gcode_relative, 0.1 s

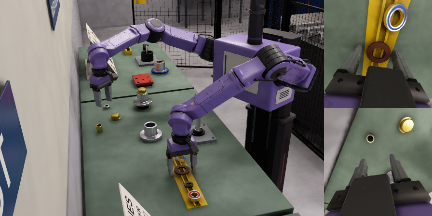R 623 -324 151, 0 0 -100, -94 -35 0, 55. L 569 131 22, 0 0 -100, -92 40 0, 75. Base. Camera 1215 911 766, -53 -73 -44, -80 60 -4

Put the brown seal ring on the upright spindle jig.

T2 G91 G1 X-0.7 Y0.2 Z-0.1 A0.0 B0.0 C0.0 S35.0
